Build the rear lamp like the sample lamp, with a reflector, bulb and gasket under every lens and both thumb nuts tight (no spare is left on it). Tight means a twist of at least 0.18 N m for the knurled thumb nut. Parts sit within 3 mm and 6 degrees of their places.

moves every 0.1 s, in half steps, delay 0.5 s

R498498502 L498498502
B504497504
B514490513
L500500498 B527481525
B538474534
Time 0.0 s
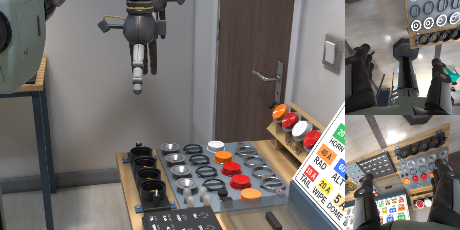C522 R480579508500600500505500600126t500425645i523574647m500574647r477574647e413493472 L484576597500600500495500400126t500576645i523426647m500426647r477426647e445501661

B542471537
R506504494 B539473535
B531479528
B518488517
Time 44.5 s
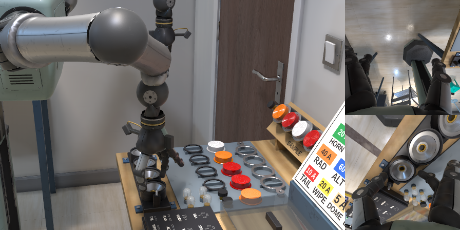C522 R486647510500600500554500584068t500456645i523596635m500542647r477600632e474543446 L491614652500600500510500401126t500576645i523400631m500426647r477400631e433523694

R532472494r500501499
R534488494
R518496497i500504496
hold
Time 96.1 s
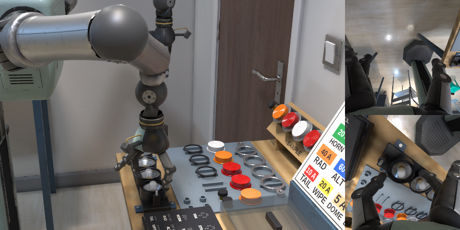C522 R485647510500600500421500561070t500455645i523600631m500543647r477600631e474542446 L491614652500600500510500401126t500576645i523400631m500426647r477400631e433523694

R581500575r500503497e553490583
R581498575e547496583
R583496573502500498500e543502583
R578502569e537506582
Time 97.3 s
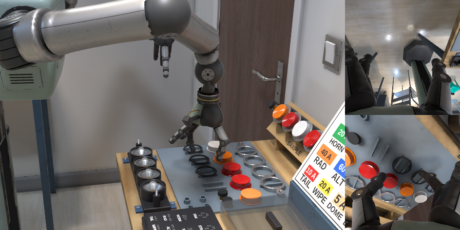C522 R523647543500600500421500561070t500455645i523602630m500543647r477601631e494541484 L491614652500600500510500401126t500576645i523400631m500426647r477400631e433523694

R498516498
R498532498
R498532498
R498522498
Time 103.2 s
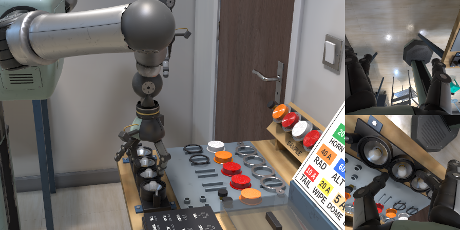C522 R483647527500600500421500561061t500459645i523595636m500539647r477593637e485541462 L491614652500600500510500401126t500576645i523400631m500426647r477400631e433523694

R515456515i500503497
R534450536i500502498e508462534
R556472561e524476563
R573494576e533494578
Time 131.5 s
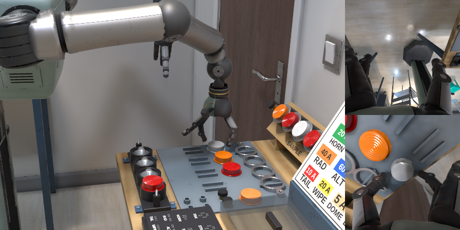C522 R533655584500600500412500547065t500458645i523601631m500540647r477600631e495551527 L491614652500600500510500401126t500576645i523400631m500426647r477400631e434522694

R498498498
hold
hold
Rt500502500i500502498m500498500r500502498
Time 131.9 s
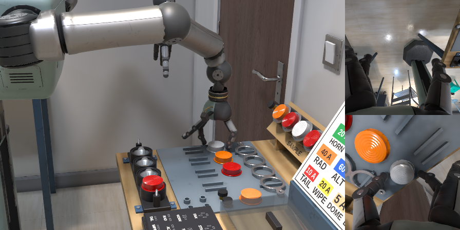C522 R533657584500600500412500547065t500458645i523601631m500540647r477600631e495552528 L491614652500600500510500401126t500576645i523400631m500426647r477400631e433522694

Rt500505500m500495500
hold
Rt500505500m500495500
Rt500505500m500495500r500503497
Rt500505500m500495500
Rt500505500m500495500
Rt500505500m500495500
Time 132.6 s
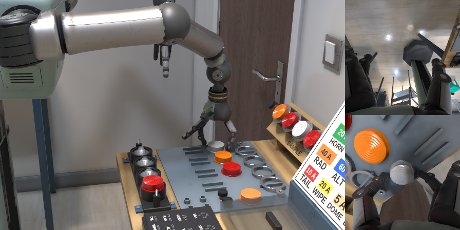C522 R533657584500600500412500547060t500460645i523600631m500538647r477600632e495552528 L491614652500600500510500401126t500576645i523400631m500426647r477400631e434522694

Rt500501500m500499500
Rt500503499i500501499m500494499r500502498
Rt500504499i500498501m500493498r500499501
Rt500505499i500497503m500492498r500498502
Ri500497503m500493499r500497502
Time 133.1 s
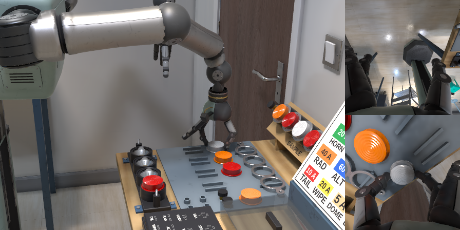C522 R533657584500600500412500547048t500466645i523600632m500532647r477599632e495552528 L491614652500600500510500401126t500576645i523400631m500426647r477400631e434522694

Ri500498501r500497502
hold
Ri500499501r500496503
Rr500495503
R498494498
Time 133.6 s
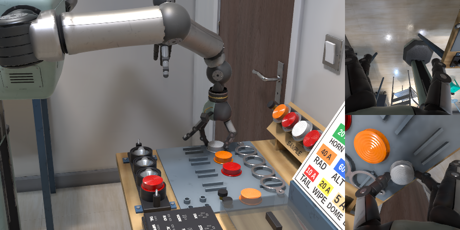C522 R533657584500600500412500547047t500466645i523596635m500531646r477596635e495552528 L491614652500600500510500401126t500576645i523400631m500426647r477400631e434522694

R498470498
R496442496r500497502
R496430496
R494432492e494454494
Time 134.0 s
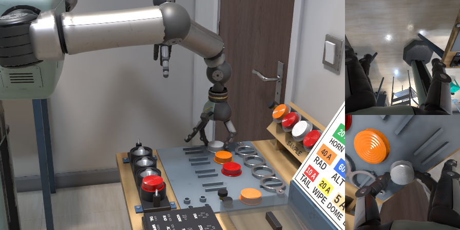C522 R533657584500600500412500547047t500466645i523592638m500531647r477592638e495552528 L491614652500600500510500401126t500576645i523400631m500426647r477400631e434522694

R476444475
R459456452
R443476429
R435492418
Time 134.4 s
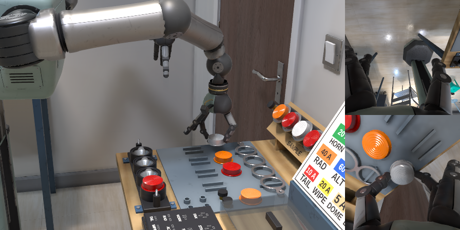C522 R533647584500600500412500547047t500466645i523593637m500531647r477588640e495546525 L491614652500600500510500401126t500576645i523400631m500426647r477400631e434522694

R431500414
R429502420
R427500420e489490421
R427498420
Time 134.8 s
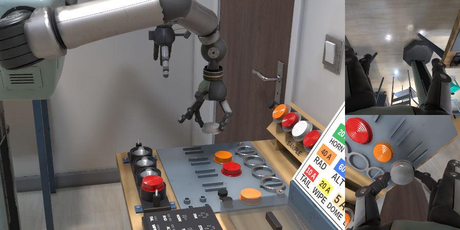C522 R526638576501600500412501547047t500466645i523594637m500531647r477587641e495537513 L491614652500600500510500401126t500576645i523400631m500426647r477400631e433523694

R425498421
R425498421
R427498418
R429498416e469496424
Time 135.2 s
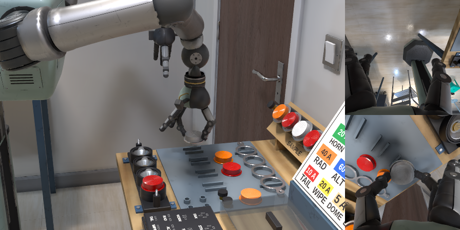C522 R510638558501600500412501547047t500466645i523594637m500531647r477587641e494535492 L491614652500600500510500401126t500576645i523400631m500426647r477400631e433523694

R433502424
R444510437
R465520458
R483524477
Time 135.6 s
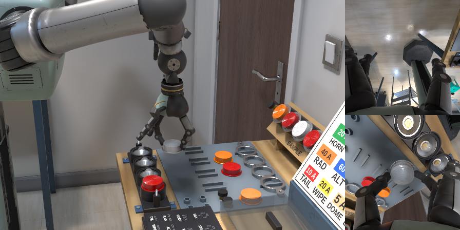C522 R495638541501600501412500547047t500466645i523594637m500531647r477587641e489534474 L491614652500600500510500401126t500576645i523400631m500426647r477400631e433523694

R494522492
R498514498
R498508498
R498504498
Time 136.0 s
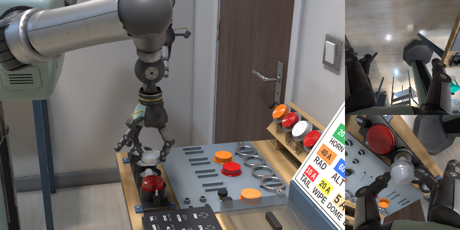C522 R483640527501600501412500547047t500466645i523594637m500531647r477587641e484536462 L491614652500600500510500401126t500576645i523400631m500426647r477400631e433523694

R498502500
hold
hold
hold
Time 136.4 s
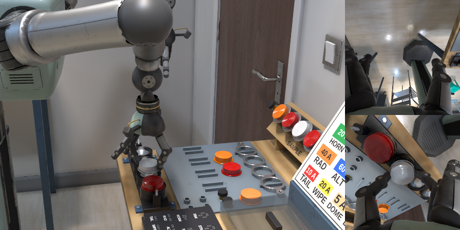C522 R483644526500600500412500547047t500466645i523594637m500531647r477587641e484538461 L491614652500600500510500401126t500576645i523400631m500426647r477400631e434523694

R498500498
R498506498
R498508498
R498508498
R498508498
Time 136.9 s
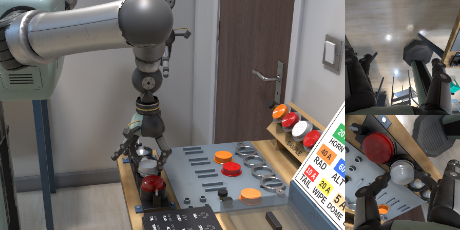C522 R483644527500600500412500547047t500466645i523594637m500531647r477587641e484539461 L491614652500600500510500401126t500576645i523400631m500426647r477400631e433523694

R498508498
R498506500
hold
hold
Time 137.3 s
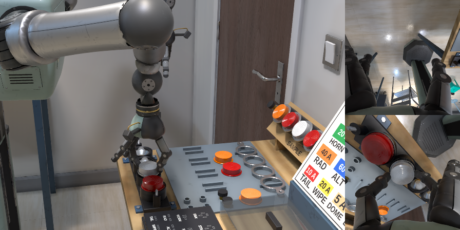C522 R483646526500600500412500547047t500466645i523594637m500531647r477587641e485540462 L491614652500600500510500401126t500576645i523400631m500426647r477400631e433523694

hold
hold
hold
hold
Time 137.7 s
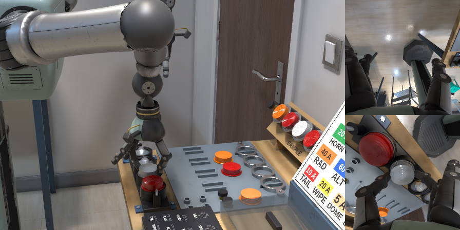C522 R483647526500600500412500547047t500466645i523594637m500531647r477587641e485541462 L491614652500600500510500401126t500576645i523400631m500426647r477400631e433523694

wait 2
Rt500503500m500496500
R498498498t500501500m500499500
Rt500499500m500501500
hold
Rt500499500m500501500
Rt500498500m500501500
Rt500495500m500505500
Rt500492500i500504497m500508500r500507495
Ri500505496r500511492
Ri500507494r500512491
Rr500510493
Rt500499500r500506495
R506488502i500504496r500504497
R520462507
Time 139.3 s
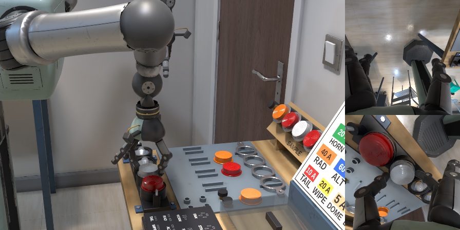C522 R482647526500600500412500547059t500461645i523595636m500537647r477590639e485541462 L491614652500600500510500401126t500576645i523400631m500426647r477400631e433523694

R545454515500502500500
R576472525500504500500i500502498
R596492534i500505496
R603498538500504500500e525496555
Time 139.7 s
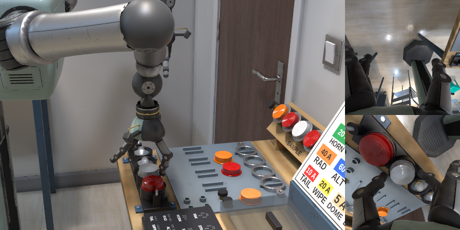C522 R483647526500600500412500547065t500458645i523598633m500540647r477601630e485540462 L491614652500600500510500401126t500576645i523400631m500426647r477400631e433523694

R601500538
R599498538500504498500
R596498536500504498500
R598498536500504498500
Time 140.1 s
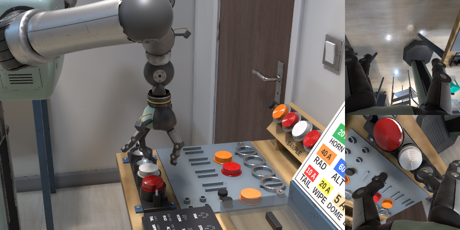C522 R495640531500600500413500549065t500458645i523597634m500540647r477603629e487537466 L491614652500600500510500401126t500576645i523400631m500426647r477400631e433523694

R596502534500504498500e521510575
R586512531500504498500e519514573
R566528524500504498500
R533546512
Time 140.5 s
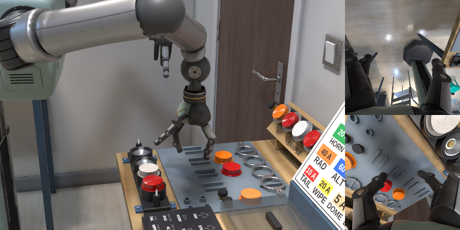C522 R518640539499600500414500551065t500458645i523601630m500540647r477603629e492537479 L491614652500600500510500401126t500576645i523400631m500426647r477400631e433523694

R510546501502502498500
R502524498
hold
R496498498
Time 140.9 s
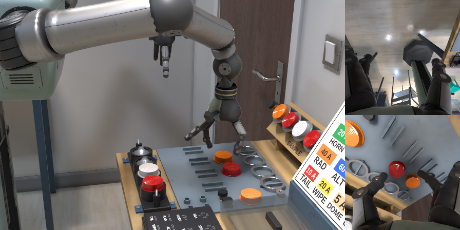C522 R538642547499600500415500553065t500458645i523602630m500540647r477603629e496541494 L491614652500600500510500401126t500576645i523400631m500426647r477400631e433522694

hold
R498504498
R498520496
R496528496
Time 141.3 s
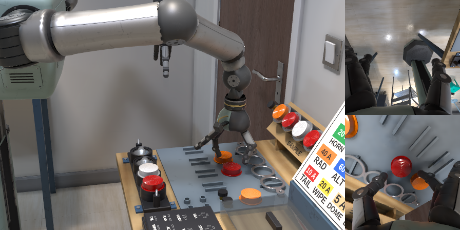C522 R541650548500600500416500555065t500458645i523602630m500540647r477603629e497545496 L491614652500600500510500401126t500576645i523400631m500426647r477400631e433522694

R496524496
R498516498
R498512496
R498506496
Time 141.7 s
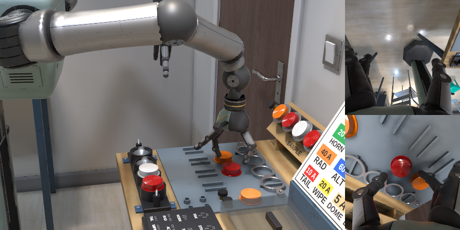C522 R541651548500600500416500555065t500458645i523602630m500540647r477603629e497546496 L491614652500600500510500401126t500576645i523400631m500426647r477400631e433522694

R500502496
R500502498
R498500498
hold
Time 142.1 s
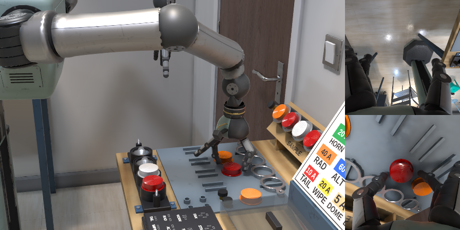C522 R541656548500600500416500554065t500458645i523602630m500540647r477603629e498549496 L491614652500600500510500401126t500576645i523400631m500426647r477400631e433522694

hold
hold
Rt500503500m500497500
Rt500505500m500495500
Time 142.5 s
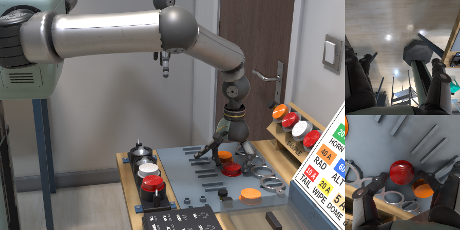C522 R541657547500600500416500554065t500458645i523602630m500540647r477603629e498550497 L491614652500600500510500401126t500576645i523400631m500426647r477400631e433522694

hold
Rt500505500m500495500
Rt500505500m500495500
Rt500505500m500495500
Rt500505500m500495500
Rt500505500m500495500
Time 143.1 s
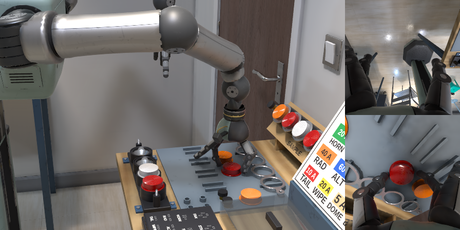C522 R541657547500600500416500555057t500461645i523602630m500536647r477603629e498550496 L491614652500600500510500401126t500576645i523400631m500426647r477400631e433522694

Rt500501500m500498500
Rt500504499i500499501m500493498r500498502
Ri500496503r500495504
Rt500505499i500495504m500492498r500494505
Rt500505499i500495504m500493499r500494505
Ri500494505r500494505
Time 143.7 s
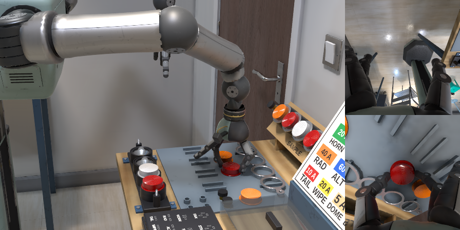C522 R541657547500600500416500555048t500466645i523601630m500532647r477602629e498550496 L491614652500600500510500401126t500576645i523400631m500426647r477400631e433522694

Ri500494505
Ri500496503r500498502
Ri500499500
R498486498
R500458498
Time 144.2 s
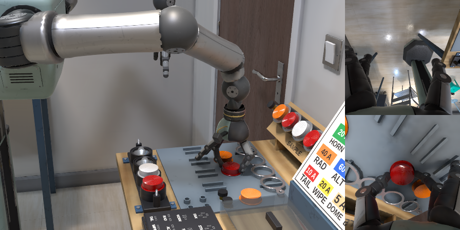C522 R541657547500600500416500555047t500466645i523596635m500531646r477596635e498550496 L491614652500600500510500401126t500576645i523400631m500426647r477400631e433522694

R500436498
R498430498
R486434497e492458495
R462446496
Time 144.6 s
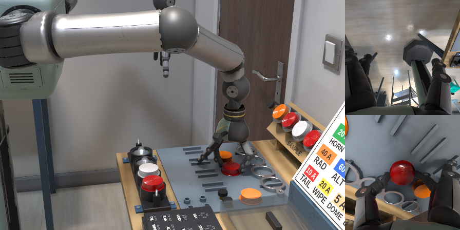C522 R541656547500600500416500554047t500466645i523590640m500531646r477592638e498549496 L491614652500600500510500401126t500576645i523400631m500426647r477400631e433522694

R435464492
R411486490
R395498489
R391498489e488494463
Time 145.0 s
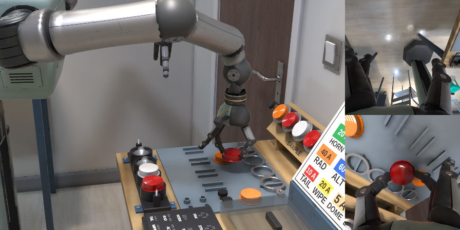C522 R540642547500600500416500555047t500466645i523588640m500531646r477592638e496540494 L491614652500600500510500401126t500576645i523400631m500426647r477400631e433523694

R391498491e488492471
R391500491
R393498493
R395498493
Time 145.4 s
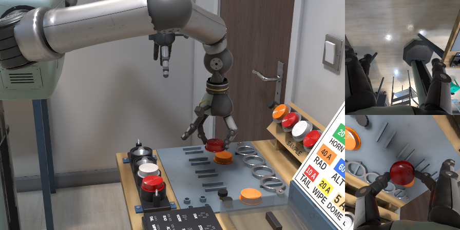C522 R523638546501600500416501555047t500466645i523588640m500531646r477592638e493537484 L491614652500600500510500401126t500576645i523400631m500426647r477400631e433523694

R399500492
R407508494e502500508
R430516496
R462522496
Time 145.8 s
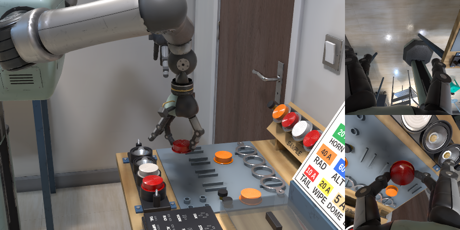C522 R499638544501600500416501555047t500466645i523588640m500531646r477592638e491536477 L491614652500600500510500401126t500576645i523400631m500426647r477400631e433523694

R486524497
R496520498
R498512498
R498506498
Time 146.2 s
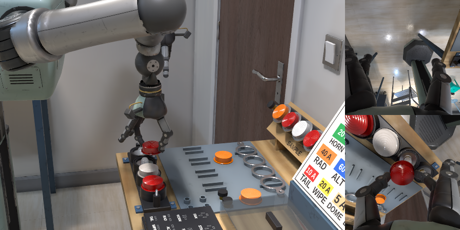C522 R481639543501600500416501555047t500466645i523588640m500531646r477592638e491536478 L491614652500600500510500401126t500576645i523400631m500426647r477400631e433523694

R498504498
hold
R498498498
hold
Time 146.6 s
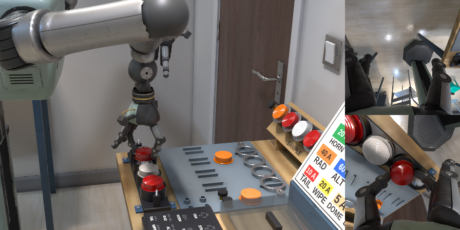C522 R479644543500600500416500555047t500466645i523588640m500531646r477592638e492539479 L491614652500600500510500401126t500576645i523400631m500426647r477400631e433523694

hold
R498500498
R498504498
R498508498
R498508498
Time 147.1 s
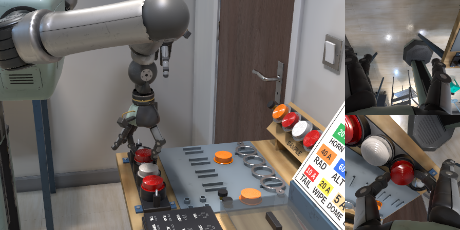C522 R479644543500600500416500555047t500466645i523588640m500531646r477592638e493540479 L491614652500600500510500401126t500576645i523400631m500426647r477400631e433523694

R498508498
R498510498
R498508498
hold
hold
